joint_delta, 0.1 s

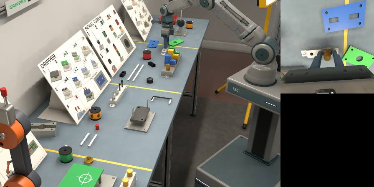R joints 75 51 -22 72 20 61 -39, 85 -631 27, 0 0 -100, -87 -49 0, 35. Torso joints 480. Base. Camera 1656 760 899, -60 -62 -50, -72 70 0

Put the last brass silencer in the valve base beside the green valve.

R500500500500500500500465 B500500500
